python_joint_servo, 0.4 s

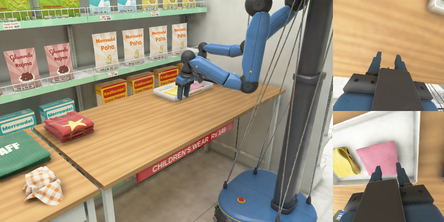R joints -6 36 55 8 -85 9, 652 -122 873, 7 15 -99, -6 -99 -16, 43. L joints 28 -5 122 10 -109 -26, 396 343 933, 21 -7 -98, -3 -100 7, 40. Torso joints 737. Base. Camera -519 1423 1454, 64 -66 -40, -72 -69 -1
right.servo_j([-0.106, 0.623, 0.955, 0.146, -1.492, 0.162])
right.gripper.move(0.043)
left.servo_j([0.492, -0.084, 2.134, 0.174, -1.895, -0.448])
left.gripper.move(0.040)
torso.move(0.737)
base.move(0.000, 0.000, 0.000)

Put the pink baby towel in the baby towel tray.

right.servo_j([-0.184, 0.589, 1.074, 0.084, -1.549, 0.223])
